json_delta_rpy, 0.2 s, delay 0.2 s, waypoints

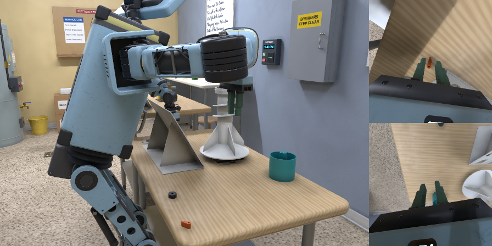R 354 -309 306, 0 0 -100, -20 98 0, 23. L 360 429 40, 0 0 -100, 41 -91 0, 25. Base. Camera -125 -1123 494, 34 91 -24, 94 -35 -1

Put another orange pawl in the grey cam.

{"right": {"position": {"x": -23.2, "y": -29.2, "z": -33.4}, "rotation": {"roll": 0.0, "pitch": 0.0, "yaw": -8.5}}, "left": {"position": {"x": -0.4, "y": 0.7, "z": -0.1}, "grip": 0.22}, "base": {"forward": 0.2, "left": 0.5, "turn_left": 0.0}}
